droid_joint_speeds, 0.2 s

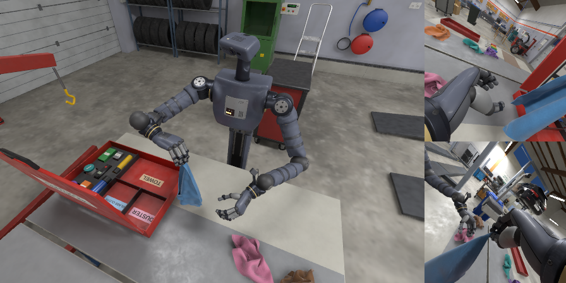R joints 68 32 -36 87 104 -75 -43, 574 -70 414, 16 46 -87, 3 88 47, 0, tips 14 45 122, 21 57 126, 4 54 124, -13 50 122, -28 53 109. L joints 17 32 -25 109 44 -36 70, 582 93 205, 24 -89 -38, -97 -26 0, 43, tips 15 -18 124, 21 -76 126, 4 -76 125, -13 -77 122, -28 -78 109. Torso joints 768. Base. Camera 1011 228 982, -69 -28 -67, -38 92 1

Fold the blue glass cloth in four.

[0.00, 0.00, 0.00, 0.00, 0.00, 0.00, 0.00, 1.00, 0.000, 0.000, 0.000, 0.000, 0.000, 0.000, 0.000, 0.000, 0.000, 0.000, 0.000, 0.000, 0.000, 0.000, 0.000, 0.00, 0.00, 0.00, 0.00, 0.01, 0.00, 0.00, 0.55, 0.000, 0.000, 0.000, 0.000, 0.000, 0.000, 0.000, 0.000, 0.000, 0.000, 0.000, 0.000, 0.000, 0.000, 0.000, 0.000, 0.000, 0.000, 0.00]
